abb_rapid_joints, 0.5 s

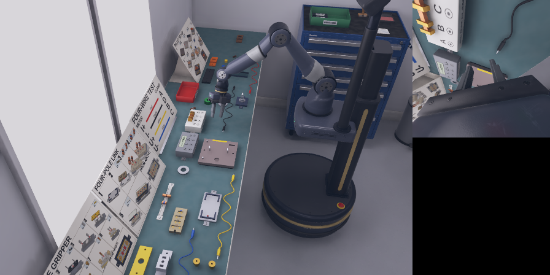R joints -10 50 75 27 49 47, 590 173 104, 9 37 -93, -80 -53 -28, 40. Torso joints 458. Base. Camera 330 1765 1335, 15 -74 -65, -98 -19 0
MoveAbsJ [-10.0,50.1,74.9,27.2,49.2,47.1], vmax, fine, tool0;
g_MoveTo 39.9;
Set_torso [457.8];
Set_base [0.0,0.0,0.0];

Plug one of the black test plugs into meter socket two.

MoveAbsJ [-3.0,53.1,77.8,46.7,55.5,52.9], vmax, fine, tool0;
